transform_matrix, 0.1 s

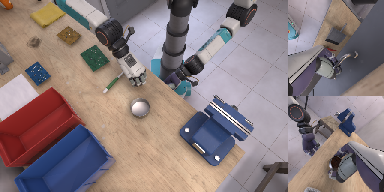R 356 -198 175, 0 0 -100, 71 71 0, 43, tips 15 16 122, 21 74 123, 4 75 123, -12 68 120, -27 69 107. L 370 -118 48, 42 -90 8, -6 6 100, 0, tips 17 -38 123, 22 -48 116, 4 -52 116, -12 -53 114, -21 -41 100. Camera 711 -132 782, -40 -6 -91, -3 100 -5
right matrix: -0.709 0.706 0.002 0.356 0.706 0.709 -0.004 -0.198 -0.004 -0.002 -1.000 0.175; gripper: 0.043; thumb: 0.015 0.016 0.122; index: 0.021 0.074 0.123; middle: 0.004 0.075 0.123; ring: -0.012 0.068 0.120; little: -0.027 0.069 0.107
left matrix: 0.904 -0.065 0.422 0.370 0.426 0.059 -0.903 -0.118 0.034 0.996 0.081 0.048; gripper: 0.000; thumb: 0.017 -0.038 0.123; index: 0.022 -0.048 0.116; middle: 0.004 -0.052 0.116; ring: -0.012 -0.053 0.114; little: -0.021 -0.041 0.100

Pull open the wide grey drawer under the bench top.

right matrix: -0.709 0.706 0.002 0.356 0.706 0.709 -0.005 -0.197 -0.005 -0.002 -1.000 0.175; gripper: 0.028; thumb: 0.016 0.040 0.116; index: 0.020 0.060 0.121; middle: 0.004 0.064 0.120; ring: -0.012 0.067 0.120
left matrix: 0.904 -0.065 0.423 0.369 0.427 0.064 -0.902 -0.116 0.031 0.996 0.085 0.051; thumb: 0.017 -0.040 0.122; index: 0.020 -0.040 0.112; middle: 0.005 -0.047 0.113; ring: -0.011 -0.046 0.110; little: -0.021 -0.042 0.100
